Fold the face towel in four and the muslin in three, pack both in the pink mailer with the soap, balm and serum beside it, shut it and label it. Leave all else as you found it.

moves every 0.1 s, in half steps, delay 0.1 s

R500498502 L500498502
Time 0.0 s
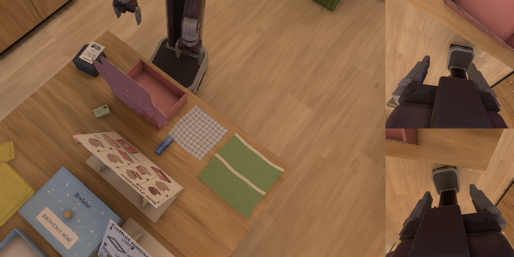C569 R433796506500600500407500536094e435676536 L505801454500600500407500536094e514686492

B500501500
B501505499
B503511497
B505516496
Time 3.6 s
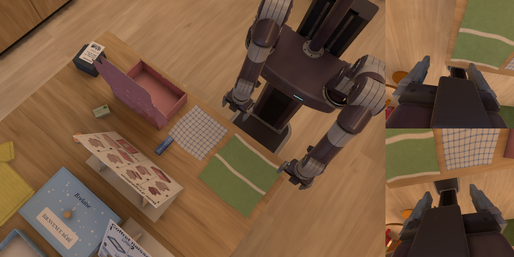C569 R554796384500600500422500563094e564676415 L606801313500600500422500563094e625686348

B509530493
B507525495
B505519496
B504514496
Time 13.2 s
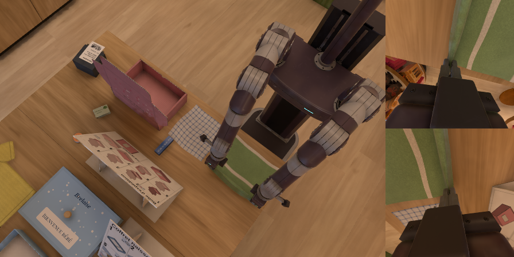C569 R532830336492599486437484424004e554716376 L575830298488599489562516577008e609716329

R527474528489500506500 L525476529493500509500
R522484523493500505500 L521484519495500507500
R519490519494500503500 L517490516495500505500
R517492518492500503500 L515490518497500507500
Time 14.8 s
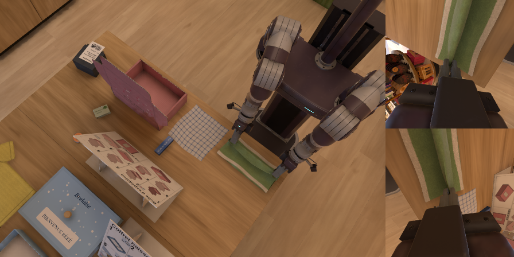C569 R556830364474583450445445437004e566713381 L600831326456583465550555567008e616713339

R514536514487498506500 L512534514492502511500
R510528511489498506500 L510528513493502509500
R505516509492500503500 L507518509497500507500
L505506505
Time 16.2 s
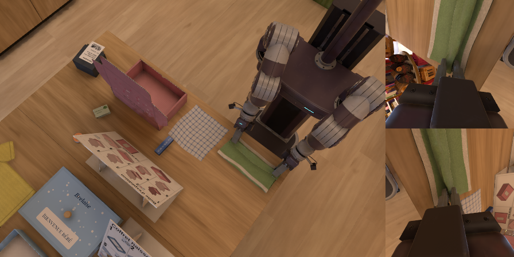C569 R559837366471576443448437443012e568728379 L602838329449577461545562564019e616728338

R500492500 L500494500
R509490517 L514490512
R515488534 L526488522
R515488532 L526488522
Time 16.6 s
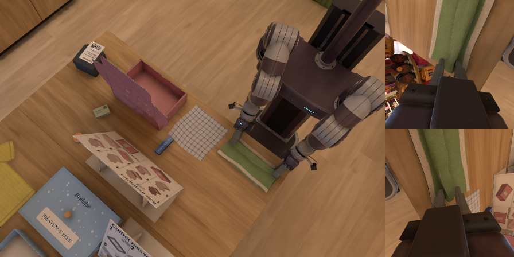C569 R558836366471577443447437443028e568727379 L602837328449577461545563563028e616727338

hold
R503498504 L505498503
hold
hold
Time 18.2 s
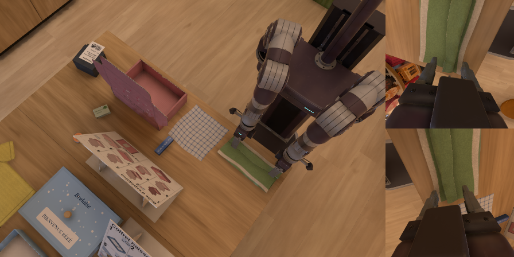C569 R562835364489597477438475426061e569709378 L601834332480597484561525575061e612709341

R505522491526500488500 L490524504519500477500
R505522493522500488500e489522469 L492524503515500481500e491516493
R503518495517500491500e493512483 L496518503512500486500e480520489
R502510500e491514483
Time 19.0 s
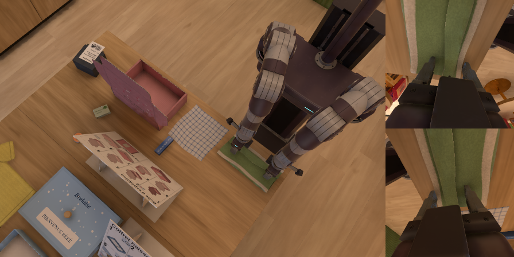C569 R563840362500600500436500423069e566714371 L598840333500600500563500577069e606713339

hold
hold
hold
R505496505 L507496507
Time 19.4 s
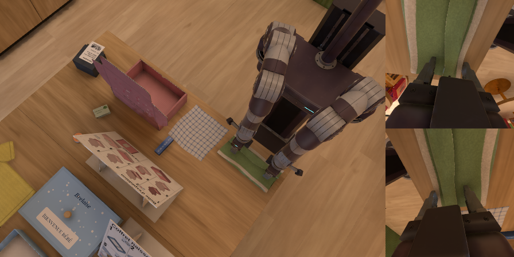C569 R563840362500600500436500423066e566714371 L598840332500600500563500578066e606713339

R510492513 L512494512
R516494522 L517494520
R520496525 L520496523
R522498527 L522496527
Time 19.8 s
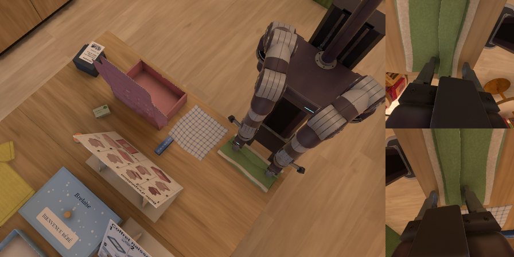C569 R565839365500600500436500423066e567713371 L601839335500600500563500578066e607712340

R525500529 L522498527
R525500529 L520498527
R523498529 L521500529
R523498531 L523500529
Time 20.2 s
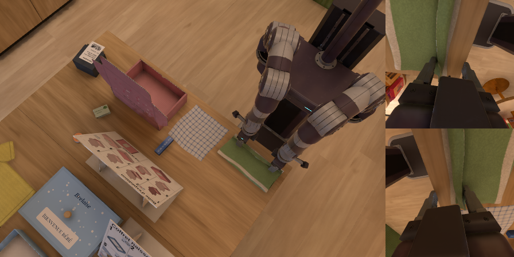C569 R570839370500600500436500423066e570712372 L605839341500600500563500577066e607712342

R525500531 L525500529
R522500525 L522498523
R515498518 L515498516
R507498509 L507498509
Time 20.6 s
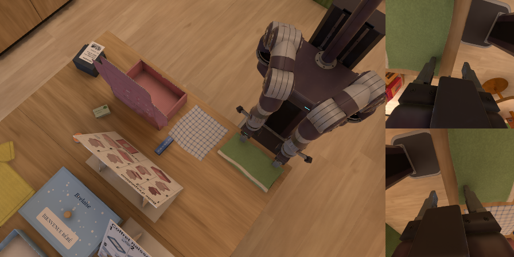C569 R575839376500600500436500423066e573712372 L609839346500600500563500577066e607712345

hold
hold
hold
R502488498500506500500 L503490495
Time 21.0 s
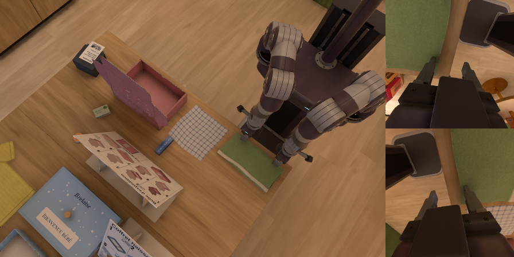C569 R575839377500600500436500423066e574712372 L610839347500600500563500578066e607712345

R501478492500512500500 L506480489
R501468482500520500500 L509470480
R502464473500526500503 L510464474498500500496
R505470467500530500500 L517464469
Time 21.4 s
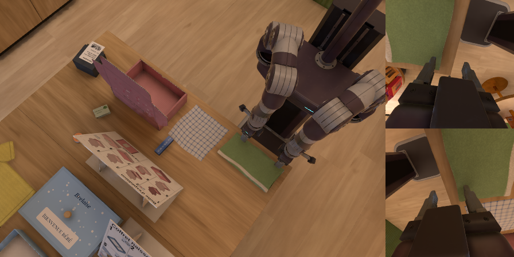C569 R575834374500600500428500431067e575708373 L611834343500600500563500577066e610708343

R507480465500532500494 L523468466500500500493
R508486460500534500500e515492508 L527470463
R508490458500536500500 L531472463500500500496
R511490454500536500500e507500503 L535474464e538476474
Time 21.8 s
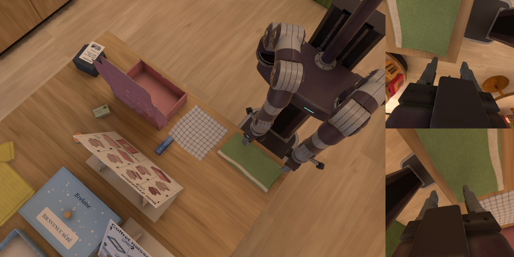C569 R576831365500600500413500450063e578704374 L616828336499600500563500577054e618701339

R515488451500534500496e508500501 L535474462500500498496e532476469
R517492451500534500500 L533478463
R519492453498534500500e510504496 L529482463500500498495e528484471
R519494453498534500500 L529482467
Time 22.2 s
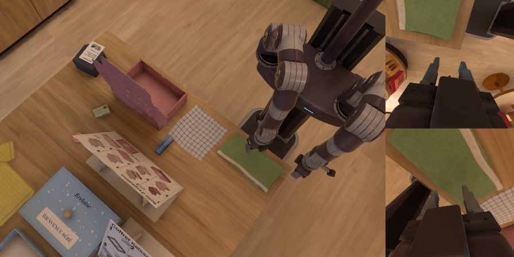C569 R579829354500600500403500475059e581704374 L623823327500600500563500577044e626696333

R519496455500536500497 L530482469498500500496
R522496456500536500500 L526484470
R524496458498534500500 L522486472
R524498460498534500500 L520486475
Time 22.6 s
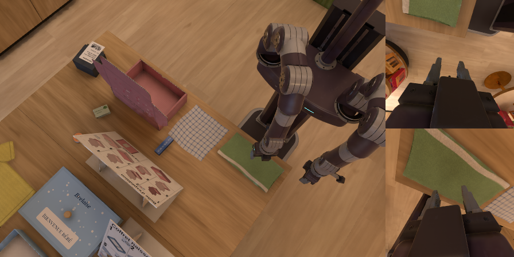C569 R584828344500600500400500501056e585706372 L630819320500600500563501577041e633693329

R524502462498534500500 L519486477
R526504461498534500500 L515488477
R528508461500534498503 L511490480
R529508463500534498500 L511490482
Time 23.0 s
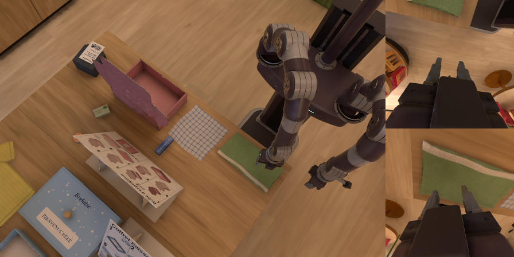C569 R590829336499600500404499527058e589710369 L633817315500600500563500577041e638691327

R529510465498536500495 L512490484
R528510469498536500500 L512492484
R525512476500532500500 L511492482500500500497
R520516483503526506500 L507494483
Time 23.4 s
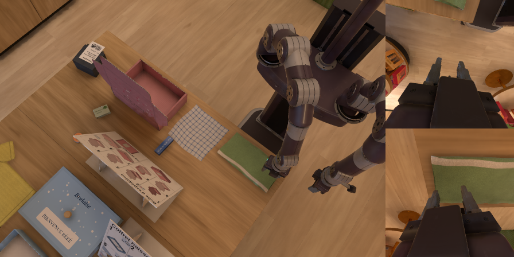C569 R596831328499600501414499551054e593715366 L636816311500600500563500577038e641690326

R516518487508520513500 L506494485
R511516492508514513500 L504494489
R507512495505510509500 L505496493
R504508497503504506500
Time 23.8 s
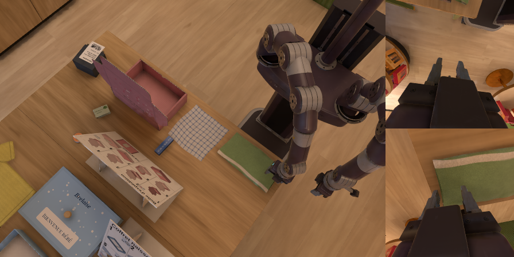C569 R599835325493600506422491562054e598722364 L637815307499600500563500577038e643690325

R500502502 L500498502500498500503
hold
L498498502500500498497
hold
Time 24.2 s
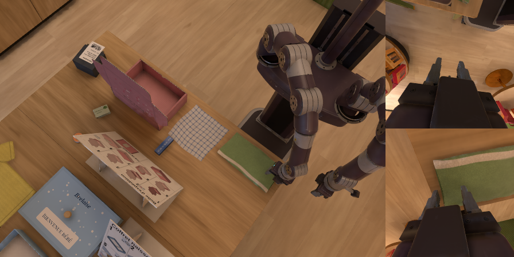C569 R599836325490599508423488563054e599725363 L637815307499600500563500578041e643690325

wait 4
R498498502
L499498504
hold
hold
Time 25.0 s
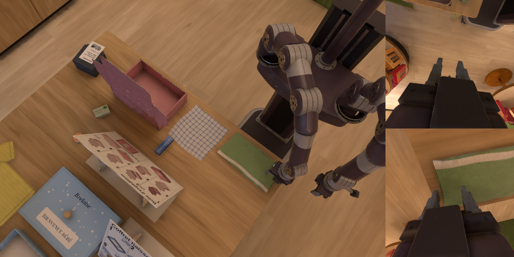C569 R599836325491599508423488563054e599725363 L637815307500600500563500578036e643690325

hold
R501506504
R499514504
R498516502
R500516502
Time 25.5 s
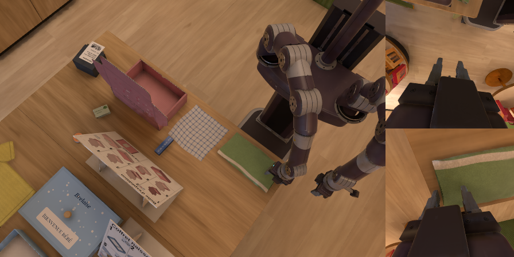C569 R599838325491599508423488563054e599726363 L637815307500600500563500578036e643690325

R500516502
R501514504
R500508502
hold
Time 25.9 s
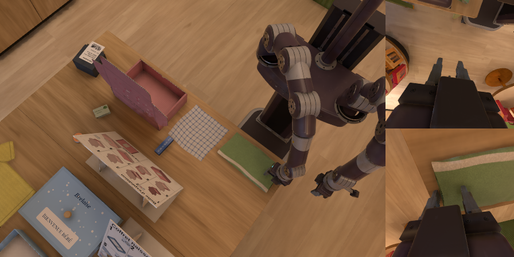C569 R599841325491599508423488563054e599729363 L637815307500600500563500578036e643690325

L500498502
hold
R500502502500500500495
R499502504
R495502505500500502495
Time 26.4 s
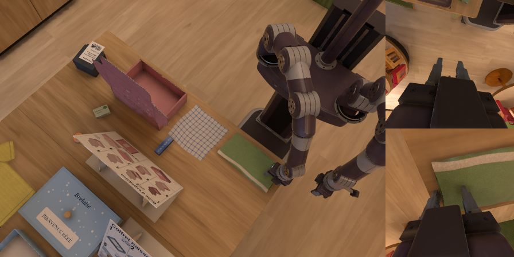C569 R599841325491599508423488563049e599729363 L637815307500600500563500578036e643690325

R493502507502500502500
R493502507503500504494
R491502509503500504500
R493502509503502504495
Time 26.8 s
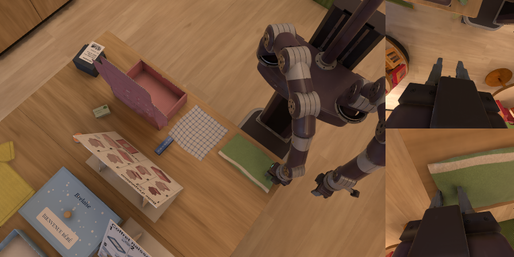C569 R598842325490599509423487563038e599729362 L637815307500600500563500578036e643690325

R491502509503500504500
R493500509503500504494
R491500509505500505500
R493500509505500505494
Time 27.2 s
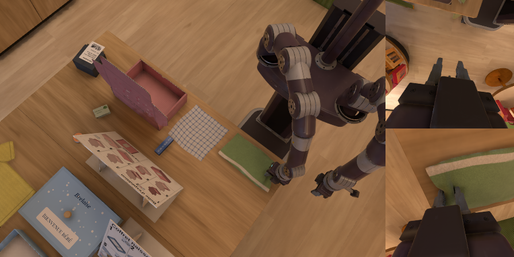C569 R597841326487599510424484563027e599730362 L637815307500600500563500578036e643690325

R495500509505500505500
R495500507503500506495
R495500507503500506500
R495498507505500505500
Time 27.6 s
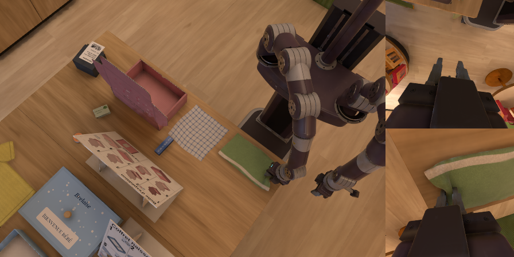C569 R596841327484598513424479562017e600731362 L637815307500600500563500578036e643690325

hold
R499500504500500500497
R499500504500500500492
hold
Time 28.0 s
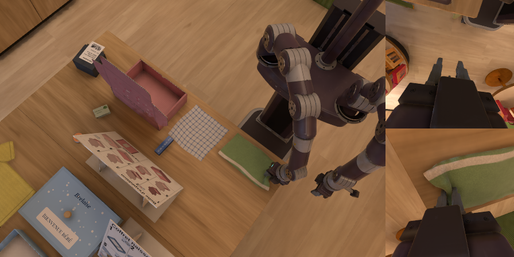C569 R595841328481597516425476562014e600731362 L637815307500600500563500578036e643690325

hold
hold
R501500504500500500495
hold
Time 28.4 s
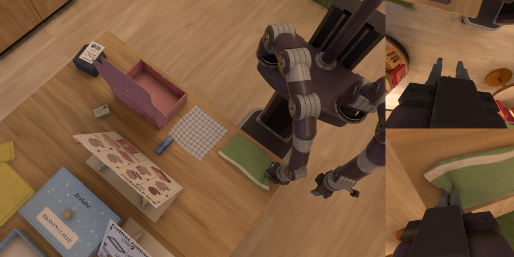C569 R595841328481597516425475562011e600732362 L637815307500600500563500578036e643690325

R501500504498500500495
R498500502498500498495
hold
R501500504500500500500
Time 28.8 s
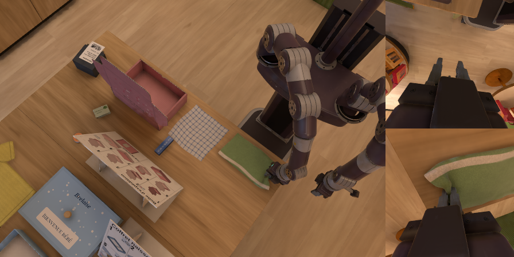C569 R595841328481597515425476562009e600731362 L637815307500600500563500578036e643690325

hold
hold
R497492505497500496500
R495482507495500495500
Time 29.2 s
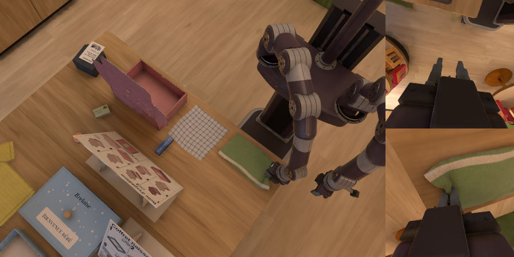C569 R595841328481597515425476561009e600731362 L637815307500600500563500578036e643690325

R491470509495502493500
R488462512493502491500
R484462517492500489500
R483464521492500489500
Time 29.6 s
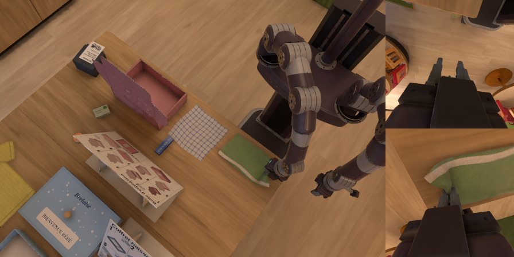C569 R593835330487599510424483563009e597723364 L637815307500600500563500578036e643690325

R479466521492500489500
R477468522493500491500
R475472524493500491500
R476476526493500491500
